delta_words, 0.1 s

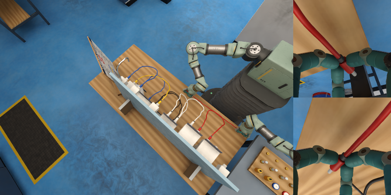R 300 1255 479, -26 95 14, -66 -7 -75, 8, tips 0 -14 132, 9 8 131, -3 10 130. L 712 1254 117, 17 95 -25, 66 7 75, 8, tips 0 15 132, 10 -8 131, -3 -9 131. Base. Camera 1301, -5 94 33, 100 5 0

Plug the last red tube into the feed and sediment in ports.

R right 3 up 43 near 5 ccw 6 close 8t500515491i486490489m509488490 L left 9 up 25 near 7 tipaway 1 cw 6 tipleft 1 close 8t500485491i486511488m509513488 B500500500
